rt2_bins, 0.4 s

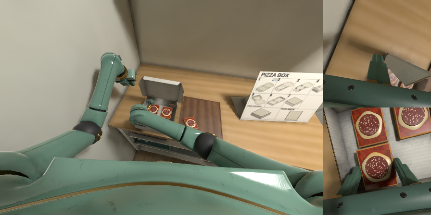R 394 98 919, 37 -7 -93, -19 -98 0, 68. L 562 204 1052, 39 -13 -91, 1 -99 15, 0. Base. Camera 97 4 1513, 55 3 -83, 5 -100 0

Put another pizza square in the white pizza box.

0 127 127 120 128 128 128 103 128 128 128 128 128 128 254 128 128 128
